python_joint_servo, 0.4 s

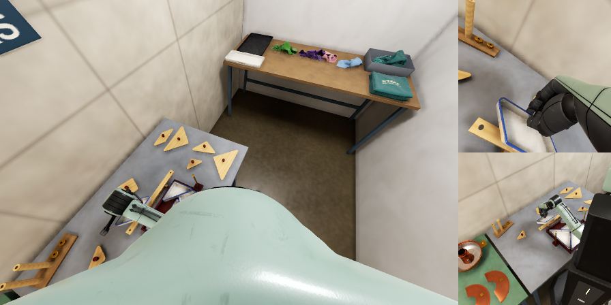R joints -67 6 114 -3 -84 4, 273 476 914, -1 -2 -100, 47 88 -2, 0, tips 19 47 148, 31 63 150, 9 64 149, -13 51 67. Torso joints 699. Base. Camera 99 0 1666, 54 -1 -84, -1 -100 0
arm.servo_j([-1.168, 0.101, 1.982, -0.054, -1.461, 0.076])
arm.gripper.move(0.000)
arm.move_thumb(0.019, 0.047, 0.148)
arm.move_index(0.031, 0.063, 0.150)
arm.move_middle(0.009, 0.064, 0.149)
arm.move_ring(-0.013, 0.051, 0.067)
torso.move(0.699)
base.move(0.000, 0.000, 0.000)

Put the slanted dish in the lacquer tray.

arm.servo_j([-1.066, -0.072, 2.180, 0.010, -1.485, -0.026])
arm.move_thumb(0.024, 0.081, 0.132)
arm.move_index(0.026, 0.045, 0.142)
arm.move_middle(0.007, 0.050, 0.141)
